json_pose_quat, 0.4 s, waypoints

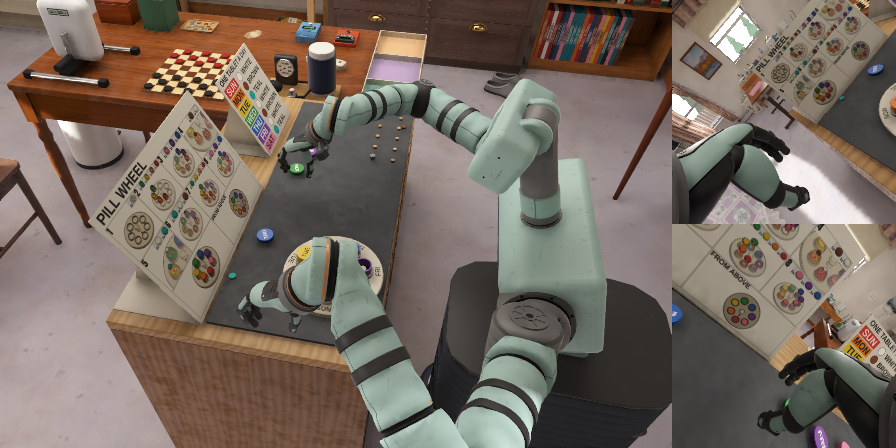R 624 -211 73, 0 0 -100, 98 -18 0, 47, tips 13 9 105, 18 69 105, 3 69 105. L 510 299 209, 0 -1 -100, -100 7 0, 45, tips 13 -11 105, 18 -69 106, 3 -68 105. Camera 325 713 881, 15 -68 -72, -98 -22 1
{"right": {"position": [0.624, -0.211, 0.073], "rotation": [0.000, 0.767, 0.641, 0.001], "gripper": 0.047, "thumb": [0.013, 0.009, 0.105], "index": [0.018, 0.069, 0.105], "middle": [0.003, 0.069, 0.105]}, "left": {"position": [0.510, 0.299, 0.209], "rotation": [0.003, 0.681, -0.732, 0.000], "gripper": 0.045, "thumb": [0.013, -0.011, 0.105], "index": [0.018, -0.069, 0.106], "middle": [0.003, -0.068, 0.105]}}

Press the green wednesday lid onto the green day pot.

{"right": {"position": [0.648, -0.278, 0.048], "rotation": [0.001, 0.776, 0.631, 0.000]}, "left": {"rotation": [0.003, 0.682, -0.732, 0.000], "gripper": 0.046, "thumb": [0.013, -0.010, 0.105], "middle": [0.003, -0.069, 0.106]}}
